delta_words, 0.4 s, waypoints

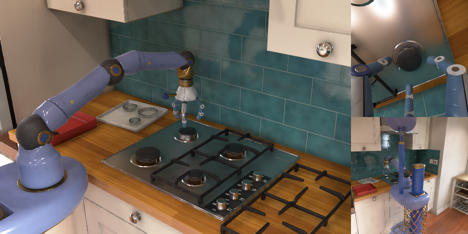R 22 804 1710, 0 100 0, 20 0 98, 84, tips 0 -50 146, 44 25 147, -44 25 146. Base. Camera 882, -1 42 91, 100 3 0

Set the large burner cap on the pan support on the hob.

R left 9 near 10 open 9t500494500i505503500m495503500 B500501500
